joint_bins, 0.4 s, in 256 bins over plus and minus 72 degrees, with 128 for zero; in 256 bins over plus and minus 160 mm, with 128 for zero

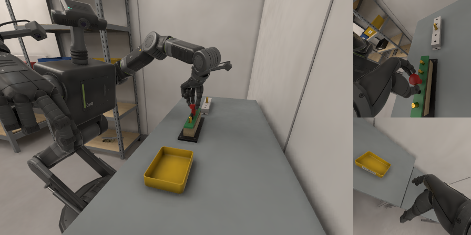R joints 22 109 15 113 102 -74 27, 424 -402 207, 0 0 -100, 100 0 0, 96, tips 15 -12 123, 23 106 124, 6 106 125, -10 40 66, -21 39 60. L joints 131 -8 -144 46 142 -115 162, 549 103 114, -1 0 -100, 67 -75 0, 37, tips 15 -20 124, 24 -72 125, 6 -72 125, -10 -42 56, -22 -42 51. Torso joints 176. Base. Camera 725 -554 351, -33 85 -40, 93 36 0

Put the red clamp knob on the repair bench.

128 128 128 128 128 128 128 255 128 128 128 128 128 128 128 128 128 128 128 128 128 128 128 132 136 145 148 102 136 112 110 127 127 128 127 128 128 128 129 128 128 129 132 129 130 134 128 128 128 128
